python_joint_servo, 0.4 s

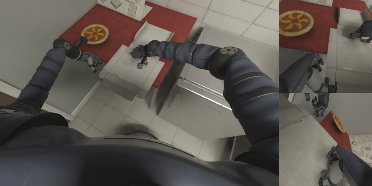R joints 71 -1 -113 52 77 -23 -3, 607 104 859, 20 -8 -98, 41 91 1, 27, tips 16 17 106, 16 76 107, 6 44 74, -10 40 66, -21 39 59. L joints 13 40 -9 84 64 -77 24, 486 316 882, -34 -57 -75, -88 -9 46, 29, tips 16 -17 107, 16 -77 107, 6 -44 74, -10 -40 66, -22 -39 59. Torso joints 810. Base. Head 11 66. Camera 102 9 1499, 41 8 -91, 18 -98 0
right.servo_j([1.247, -0.026, -1.965, 0.902, 1.338, -0.407, -0.058])
right.gripper.move(0.027)
right.move_thumb(0.016, 0.017, 0.106)
right.move_index(0.016, 0.076, 0.107)
right.move_middle(0.006, 0.044, 0.074)
right.move_ring(-0.010, 0.040, 0.066)
right.move_little(-0.021, 0.039, 0.059)
left.servo_j([0.234, 0.693, -0.154, 1.463, 1.118, -1.341, 0.416])
left.gripper.move(0.029)
left.move_thumb(0.016, -0.017, 0.107)
left.move_index(0.016, -0.077, 0.107)
left.move_middle(0.006, -0.044, 0.074)
left.move_ring(-0.010, -0.040, 0.066)
left.move_little(-0.022, -0.039, 0.059)
torso.move(0.810)
base.move(0.000, 0.000, 0.000)
head.move(0.185, 1.150)

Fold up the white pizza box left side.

right.servo_j([1.207, -0.049, -1.963, 0.839, 1.376, -0.394, -0.126])
right.gripper.move(0.030)
right.move_thumb(0.017, 0.016, 0.107)
right.move_index(0.015, 0.079, 0.111)
right.move_middle(0.006, 0.044, 0.073)
right.move_ring(-0.010, 0.040, 0.065)
left.servo_j([0.261, 0.684, -0.164, 1.428, 1.117, -1.344, 0.403])
left.move_thumb(0.015, -0.017, 0.106)
left.move_index(0.016, -0.078, 0.108)
left.move_ring(-0.010, -0.040, 0.067)
left.move_little(-0.021, -0.039, 0.059)
torso.move(0.809)
